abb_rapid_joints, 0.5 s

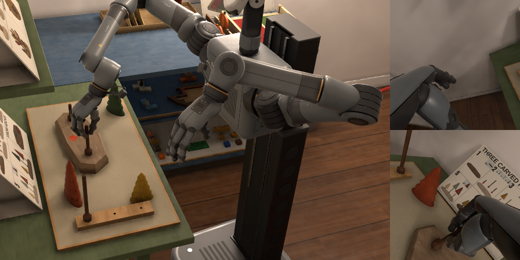R joints 103 85 -111 115 -105 38 -131, 532 -189 144, 0 1 -100, 98 21 0, 9, tips 17 33 124, 24 58 125, 6 59 124, -13 40 67. L joints 67 130 -29 140 109 -76 59, 416 314 417, 0 0 -100, -96 -28 0, 96, tips 17 13 122, 29 -106 123, 6 -107 125, -18 -107 121. Torso joints 627. Camera 964 1304 1297, -40 -70 -59, -89 46 5
T_ROB_R: MoveAbsJ [103.2,84.7,-111.4,114.7,-105.4,37.8,-131.2], vmax, fine, tool0;
T_ROB_R: g_MoveTo 8.7;
T_ROB_R: Set_thumb [17.1,33.2,123.6];
T_ROB_R: Set_index [24.4,57.6,124.8];
T_ROB_R: Set_middle [5.6,59.2,124.4];
T_ROB_R: Set_ring [-13.1,40.1,66.7];
T_ROB_L: MoveAbsJ [66.5,129.7,-29.1,139.7,109.0,-75.6,58.9], vmax, fine, tool0;
T_ROB_L: g_MoveTo 96.0;
T_ROB_L: Set_thumb [16.9,12.6,122.0];
T_ROB_L: Set_index [29.1,-106.0,123.5];
T_ROB_L: Set_middle [5.6,-106.9,124.6];
T_ROB_L: Set_ring [-18.0,-107.0,121.0];
Set_torso [626.8];

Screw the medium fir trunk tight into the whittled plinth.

T_ROB_R: MoveAbsJ [106.0,81.2,-111.2,117.1,-113.5,48.8,-106.7], vmax, fine, tool0;
T_ROB_R: g_MoveTo 0.0;
T_ROB_R: Set_thumb [17.7,42.1,121.8];
T_ROB_R: Set_index [24.3,50.8,123.4];
T_ROB_R: Set_middle [5.6,52.3,122.8];
T_ROB_R: Set_ring [-13.3,40.1,66.0];
T_ROB_L: MoveAbsJ [66.6,129.9,-29.2,139.8,109.1,-75.5,58.9], vmax, fine, tool0;
